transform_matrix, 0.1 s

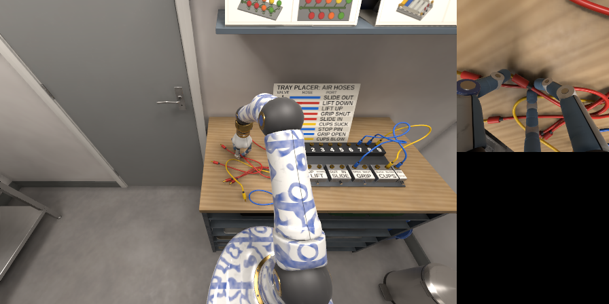R 600 91 21, 3 2 -100, -85 -53 -3, 31, tips 0 -47 146, 10 5 148, -11 4 148. Base. Head 0 50. Camera 18 151 734, 64 0 -77, 0 -100 0
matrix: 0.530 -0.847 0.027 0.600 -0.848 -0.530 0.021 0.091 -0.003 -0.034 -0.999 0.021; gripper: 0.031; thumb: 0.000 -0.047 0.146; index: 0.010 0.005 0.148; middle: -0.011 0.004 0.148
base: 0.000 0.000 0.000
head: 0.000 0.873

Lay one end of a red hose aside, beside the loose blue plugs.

matrix: 0.535 -0.821 0.199 0.599 -0.845 -0.519 0.129 0.089 -0.002 -0.237 -0.971 0.025; gripper: 0.016; thumb: 0.000 -0.048 0.147; index: 0.007 0.004 0.147; middle: -0.008 0.004 0.147
